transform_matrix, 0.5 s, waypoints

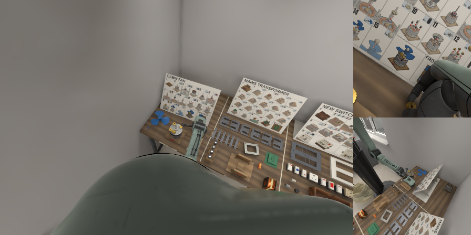R 565 -313 28, 6 8 -99, 76 -65 0, 6, tips 19 38 149, 22 73 150, 8 54 78, -14 51 69. Base. Head -17 57. Camera 96 -21 1001, 52 -16 -84, -30 -95 0
matrix: 0.644 0.762 0.065 0.565 0.758 -0.648 0.078 -0.313 0.101 -0.001 -0.995 0.028; gripper: 0.006; thumb: 0.019 0.038 0.149; index: 0.022 0.073 0.150; middle: 0.008 0.054 0.078; ring: -0.014 0.051 0.069
base: 0.000 0.000 0.000
head: -0.302 1.000

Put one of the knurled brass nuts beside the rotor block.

matrix: 0.643 0.763 0.067 0.565 0.759 -0.646 0.076 -0.313 0.101 0.002 -0.995 0.020; gripper: 0.000; thumb: 0.020 0.045 0.147; index: 0.022 0.067 0.148
